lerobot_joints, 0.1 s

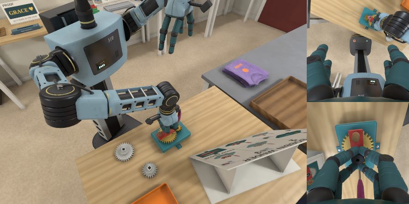R joints 105 24 -113 91 -76 69 89, 495 -65 919, 2 6 -100, -89 46 1, 0, tips 19 -3 131, 19 8 131, -19 5 131, -19 -6 131. L joints 129 14 -87 66 -58 115 -30, 440 56 1262, 0 0 -100, 0 -100 0, 112, tips 19 66 131, 19 -66 131, -19 -66 131, -19 66 131. Torso joints 679. Base. Camera 677 -405 1531, -39 53 -75, 82 57 -3
{"right_j1.pos": 105.0, "right_j2.pos": 24.0, "right_j3.pos": -113.5, "right_j4.pos": 91.0, "right_j5.pos": -75.7, "right_j6.pos": 69.2, "right_j7.pos": 89.4, "right_grip.pos": 0, "right_thumb_x.pos": 18.9, "right_thumb_y.pos": -3.4, "right_thumb_z.pos": 131.0, "right_index_x.pos": 18.6, "right_index_y.pos": 7.6, "right_index_z.pos": 131.2, "right_middle_x.pos": -18.6, "right_middle_y.pos": 4.9, "right_middle_z.pos": 130.5, "right_ring_x.pos": -18.6, "right_ring_y.pos": -6.4, "right_ring_z.pos": 130.9, "left_j1.pos": 129.2, "left_j2.pos": 14.2, "left_j3.pos": -87.3, "left_j4.pos": 65.6, "left_j5.pos": -58.1, "left_j6.pos": 115.3, "left_j7.pos": -30.3, "left_grip.pos": 100, "left_thumb_x.pos": 18.6, "left_thumb_y.pos": 66.1, "left_thumb_z.pos": 131.0, "left_index_x.pos": 18.6, "left_index_y.pos": -66.1, "left_index_z.pos": 131.0, "left_middle_x.pos": -18.6, "left_middle_y.pos": -66.1, "left_middle_z.pos": 131.0, "left_ring_x.pos": -18.6, "left_ring_y.pos": 66.2, "left_ring_z.pos": 131.0, "t1.pos": 678.6, "forward.pos": 0.0, "left.pos": 0.0, "turn_left.pos": 0.0}

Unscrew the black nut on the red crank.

{"right_j1.pos": 103.0, "right_j2.pos": 25.0, "right_j3.pos": -110.9, "right_j4.pos": 91.5, "right_j5.pos": -78.2, "right_j6.pos": 70.7, "right_j7.pos": 53.3, "right_grip.pos": 0, "right_thumb_x.pos": 18.9, "right_thumb_y.pos": 6.6, "right_thumb_z.pos": 125.0, "right_index_x.pos": 18.6, "right_index_y.pos": -10.4, "right_index_z.pos": 122.3, "right_middle_x.pos": -18.6, "right_middle_y.pos": -9.5, "right_middle_z.pos": 123.1, "right_ring_x.pos": -18.6, "right_ring_y.pos": 9.5, "right_ring_z.pos": 121.9, "left_j1.pos": 129.2, "left_j2.pos": 14.3, "left_j3.pos": -87.3, "left_j4.pos": 65.7, "left_j5.pos": -58.1, "left_j6.pos": 115.3, "left_j7.pos": -30.3, "left_grip.pos": 100, "left_thumb_x.pos": 18.6, "left_thumb_y.pos": 66.1, "left_thumb_z.pos": 131.0, "left_index_x.pos": 18.6, "left_index_y.pos": -66.1, "left_index_z.pos": 131.0, "left_middle_x.pos": -18.6, "left_middle_y.pos": -66.1, "left_middle_z.pos": 131.0, "left_ring_x.pos": -18.6, "left_ring_y.pos": 66.2, "left_ring_z.pos": 131.0, "t1.pos": 678.6, "forward.pos": -0.2, "left.pos": 0.1, "turn_left.pos": 0.0}
